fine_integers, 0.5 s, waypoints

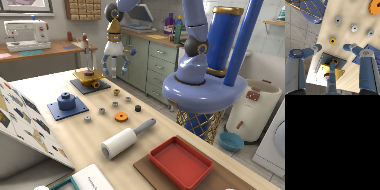R 398 -180 110, 0 0 -100, 99 -12 0, 65, tips 0 -40 146, 35 21 146, -35 20 147. Base. Camera 801 448 410, -60 -64 -48, -75 65 6
39842,-17985,11009,23466,20851,-44,6521,0,-4043,14607,3514,2050,14635,-3531,2025,14665,0,0,0

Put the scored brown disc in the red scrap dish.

41704,-24018,17400,23494,20886,-74,6520,0,-4048,14605,3493,2045,14629,-3483,2047,14658,11,-4,2
